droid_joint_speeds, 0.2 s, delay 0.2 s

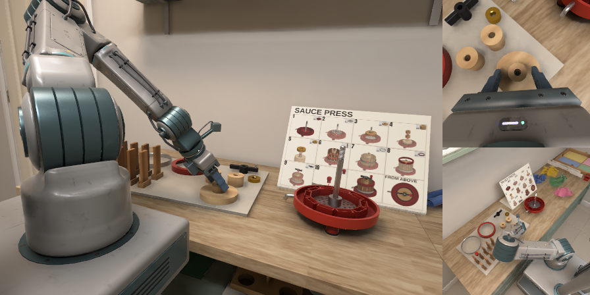R joints -62 56 -64 143 139 27 -79, 468 -44 56, 48 -34 -81, -58 -81 0, 66. Torso joints 580. Base. Camera -193 -337 344, 89 38 -24, 41 -91 4

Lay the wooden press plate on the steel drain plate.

[0.00, 0.00, 0.00, -0.01, 0.00, -0.01, 0.00, 0.40, 0.000, 0.000, 0.000, 0.00]
